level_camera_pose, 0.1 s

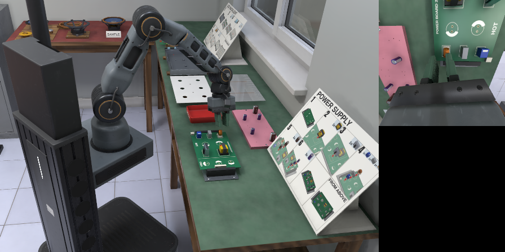R 161 709 1152, 10 94 -31, -95 0 -32, 19. Base. Camera 790, 2 53 84, 100 -5 0
R540677538510594469405500468019 B500500500

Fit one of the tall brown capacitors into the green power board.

R544677547518594473417500444019
